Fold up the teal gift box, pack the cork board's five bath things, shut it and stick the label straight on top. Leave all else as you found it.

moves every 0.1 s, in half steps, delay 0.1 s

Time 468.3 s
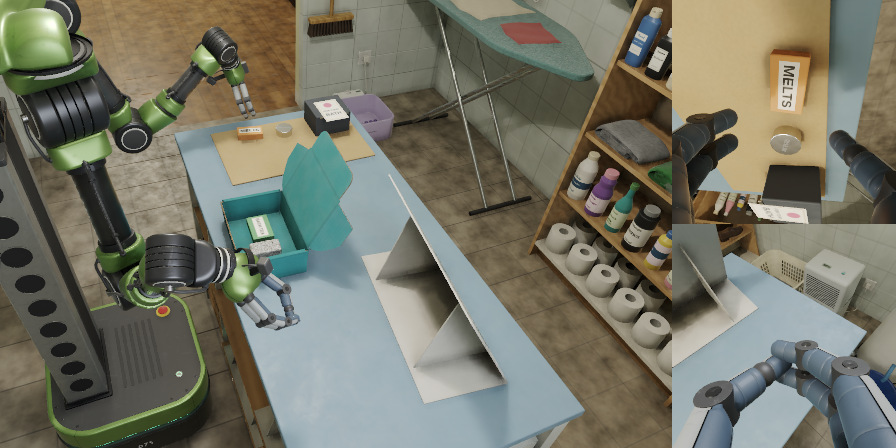C543 R490694396571564472463500407000t500498644i512498643m488498643e406722439 L444727620531595494484511598076t500547646i512454647m488454647e367722574

L491602488t500500499i500501500m500501500
L493592494t500489498i500509499m500509499
L496570500t500499500i500501500m500501500
L497548503t500496500i500504500m500504500
L497528503t500493500i500509500m500509500
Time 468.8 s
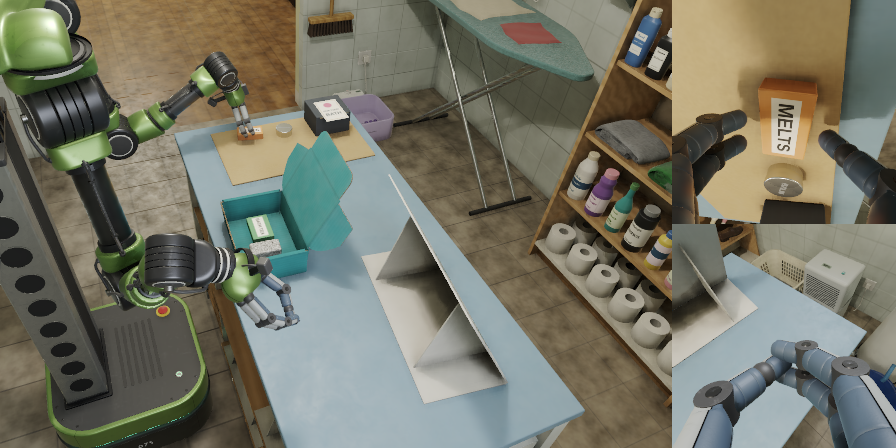C543 R490694396571564472463500407000t500498644i512498643m488498643e406722439 L443745618531595494485511598060t500538645i512461646m488461646e359724569

Lt500488500i500512500m500512500
Lt500488500i500512500m500512500
Lt500499500i500501500m500501500
Lt500490497i500508498m500508498
Lt500478492i500517495m500517495
Lt500468486i500526491m500526491
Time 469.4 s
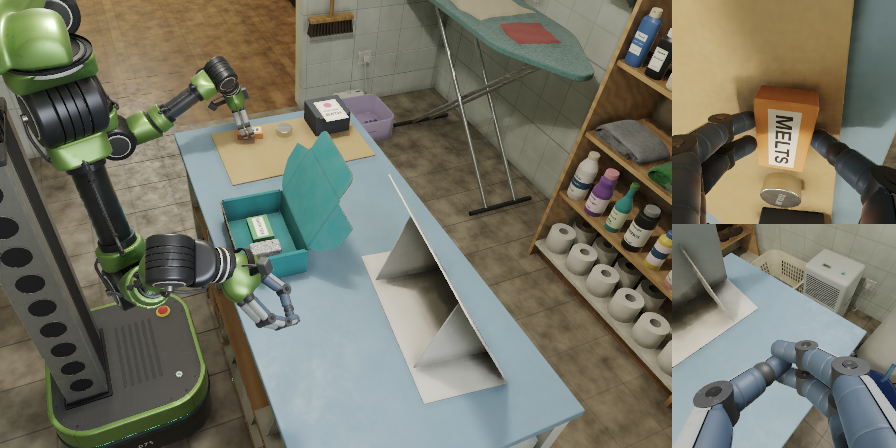C543 R490694396571564472463500407000t500498644i512498643m488498643e406722439 L443747618531595494484511598041t500529645i512471646m488471646e357725568

L498494501t500470488i500525492m500525492
L498476501t500470488i500526492m500526492
L499452498
L501412487t500471488
L504382466500504500500
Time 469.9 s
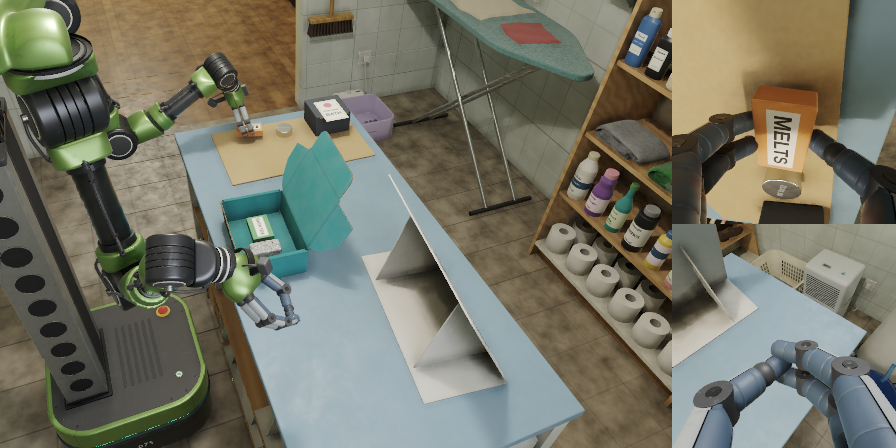C543 R490694396571564472463500407000t500498644i512498643m488498643e406722439 L443743618531595494484511598039t500527644i512471646m488471646e358725569

L514382432503520503500
L522406397504538505500
L528444369505554507500
L530472353503562507500
L532490346501566508500
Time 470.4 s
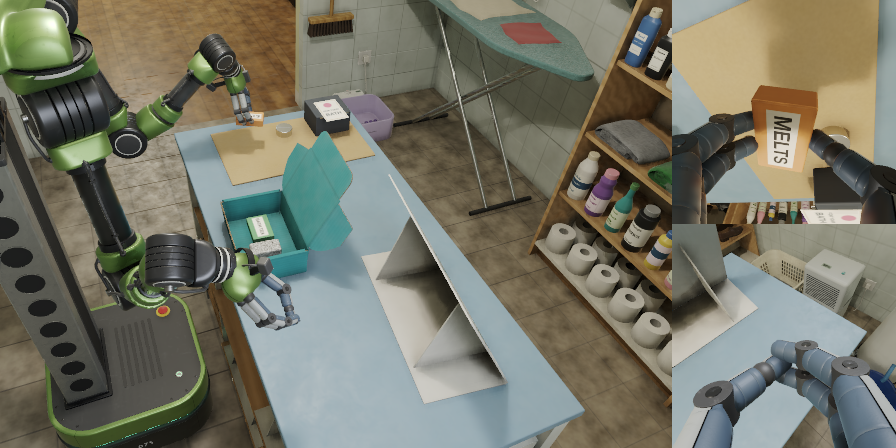C543 R490694396571564472463500407000t500498644i512498643m488498643e406722439 L447724600527596491505508600039t500527644i512471646m488471646e366723569

L533498343500568506500
L534498345500568504500
L534500345499568503500
L536502344497568503500
L535506342494568502500
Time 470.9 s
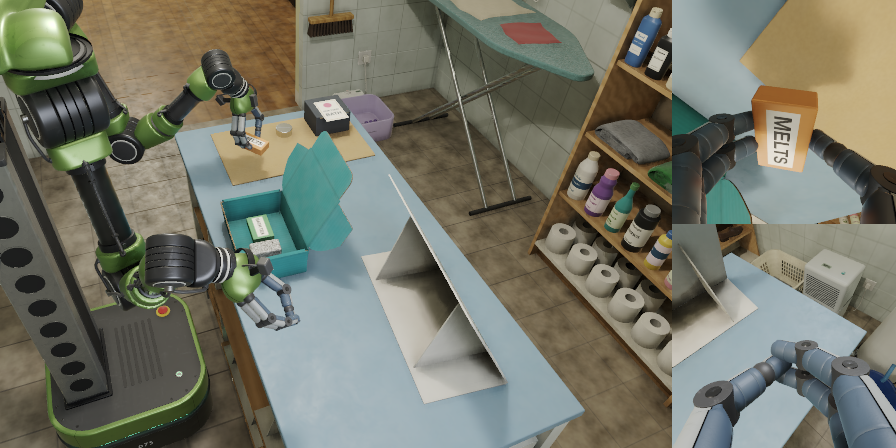C543 R490694396571564472463500407000t500498644i512498643m488498643e406722439 L453723568516597482550508586038t500527644i512471646m488471646e368723562

L534506341494568500500
L533504337491568499500
L529500338490568497500
L528498341490564495500
L531498342490556495500
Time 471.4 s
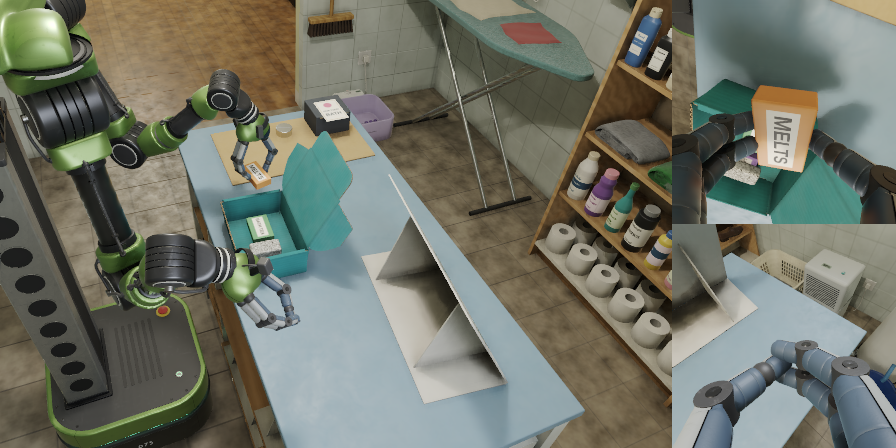C543 R490694396571564472463500407000t500498644i512498643m488498643e406722439 L459724534504596473584511552038t500527644i512471646m488471646e374721555

L529500354490544495500
L519500396492528497500
L509500445
hold
hold
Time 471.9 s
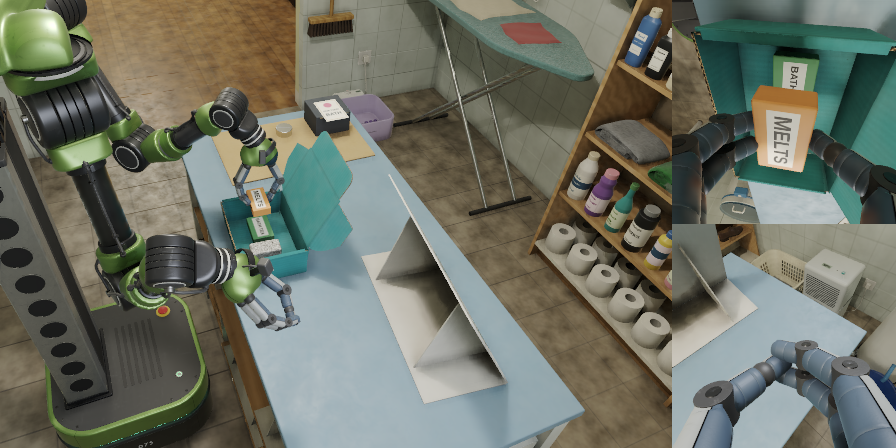C543 R490694396571564472463500407000t500498644i512498643m488498643e406722439 L463724511498595469595512530038t500527644i512471646m488471646e380718548

hold
hold
hold
hold
L499528503
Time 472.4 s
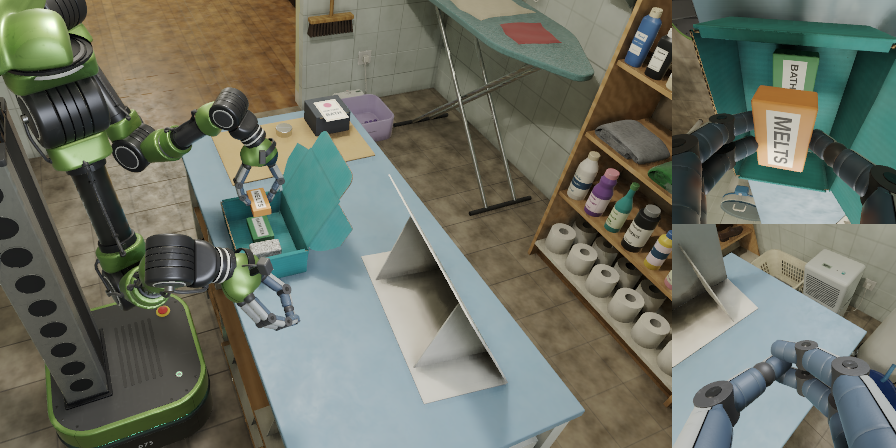C543 R490694396571564472463500407000t500498644i512498643m488498643e406722439 L463724511498595468595511530038t500527644i512471646m488471646e380718548

L500556504
L500580504
L499582503
L498570501
L498552501t500478493i500520494m500520494
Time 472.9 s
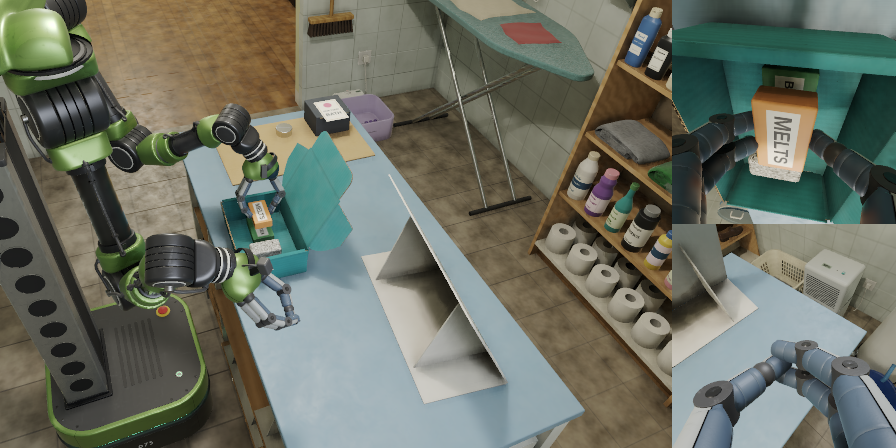C543 R490694396571564472463500407000t500498644i512498643m488498643e406722439 L464737511498595468595512530038t500527644i512471646m488471646e376720550

L498530501t500492499i500507499m500507499
Lt500501500i500499500m500499500
Lt500502500i500498500m500498500
Lt500502499i500497500m500497500
Lt500503500i500496500m500496500
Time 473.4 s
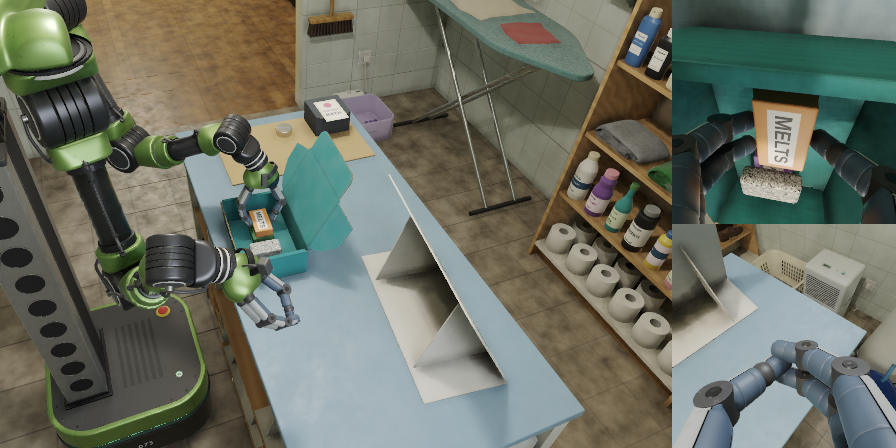C543 R490694396571564472463500407000t500498644i512498643m488498643e406722439 L464742511498595468595512530043t500530644i512469646m488469646e373721551

Lt500507501i500494500m500494500
Li500495500
Lt500505501
hold
L496494501t500502500
L497474503
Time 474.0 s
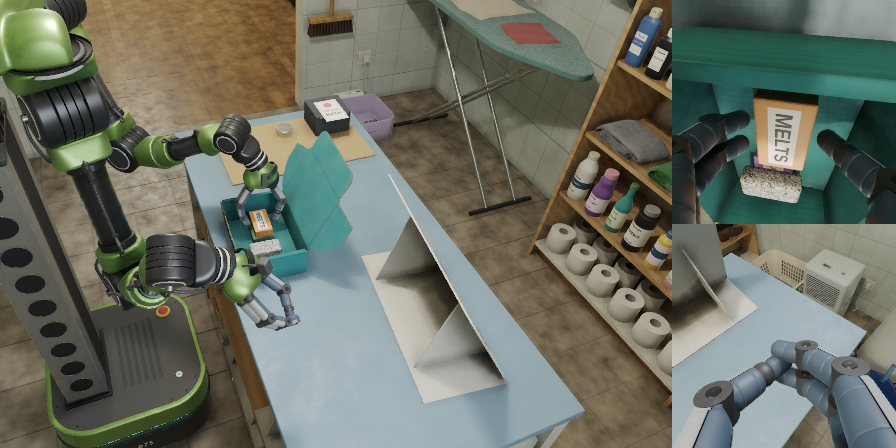C543 R490694396571564472463500407000t500498644i512498643m488498643e406722439 L464742511498595468595511530056t500537645i512463646m488463646e373721550

L497448508
L496414529500498500500
L491394559503496501500t500503500i500496500m500497500
L478408599506488504500
L467438629511480506500t500504500i500496500m500496500
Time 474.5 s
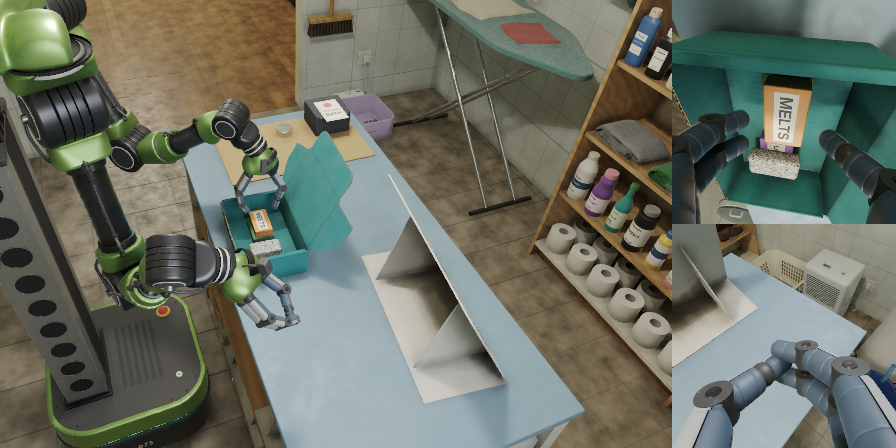C543 R490694396571564472463500407000t500498644i512498643m488498643e406722439 L464731515499595468595511530058t500538645i512463646m488463646e376719550

L458470650514474508500t500504500i500496500m500495500
L455486659514472509500t500504500
L465494662516472507500t500505500i500495500m500494500
L480500663516470507500m500496500
L499506662516470507500t500506500i500494500m500494500
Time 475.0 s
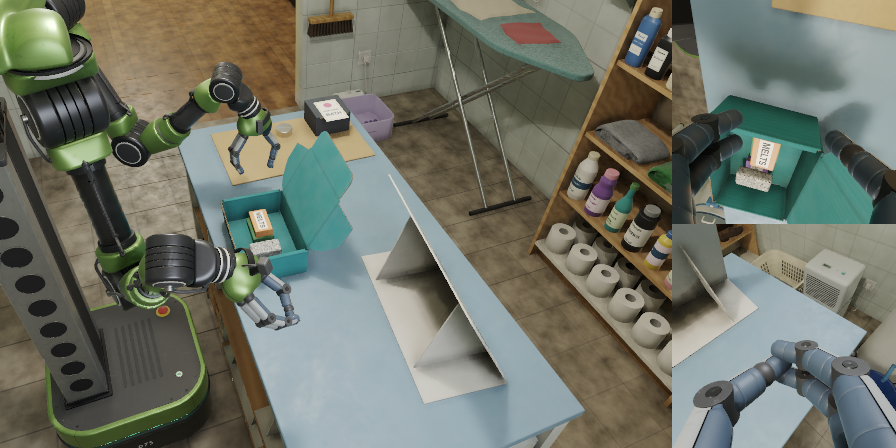C543 R490694396571564472463500407000t500498644i512498643m488498643e406722439 L457722545499597476588512547070t500544645i512457646m488457646e375720557

L515510664516470507500
L526510666517470506500
L529510667517470504500
L531510666516470502500
L530510664516470502500
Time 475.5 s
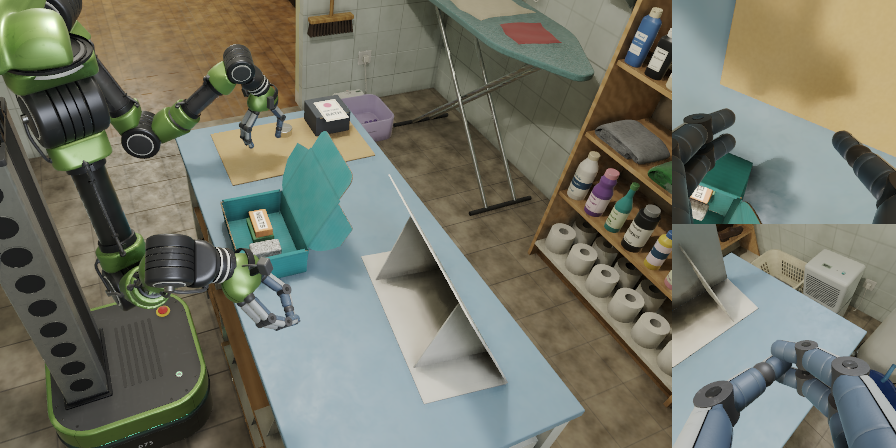C543 R490694396571564472463500407000t500498644i512498643m488498643e406722439 L461724578499599486575510565081t500550645i512452646m488451646e379719566

L530512664518470502500
L532512664517470500500
L533514666515474500500
L532512657513480499500
L523508613508488499500
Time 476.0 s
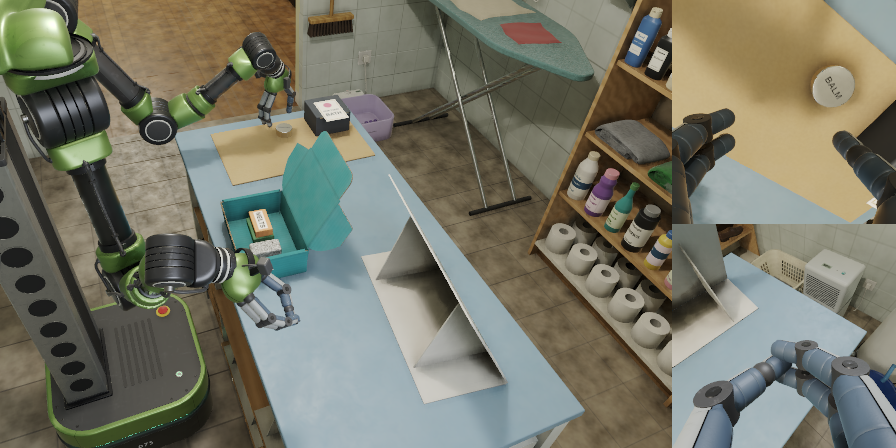C543 R490694396571564472463500407000t500498644i512498643m488498643e406722439 L469727612500600496560503580081t500550645i512452646m488451646e388714576

hold
L502500521
hold
hold
hold
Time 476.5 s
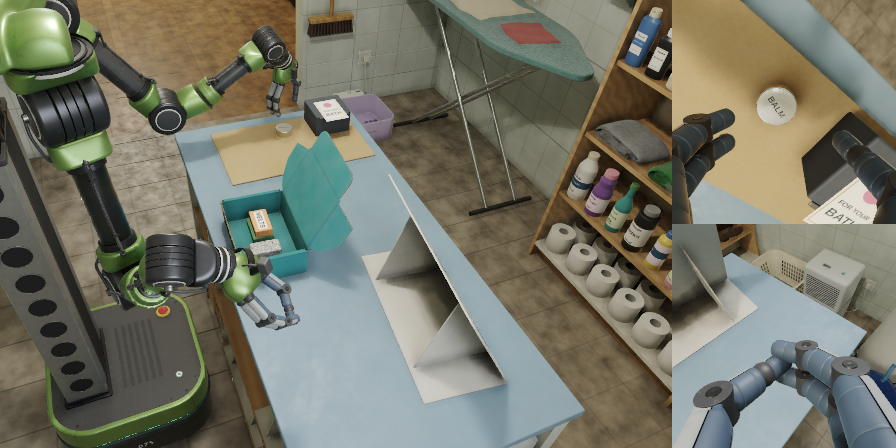C543 R490694396571564472463500407000t500498644i512498643m488498643e406722439 L472728626500600500555500583081t500550645i512452646m488451646e391710582

L495542493
L493580488t500499500i500501500m500501500
L493604488500498500500t500493500i500505500m500505500
L495594493t500497500i500502500m500503500
L497572499t500491500i500507500m500507500
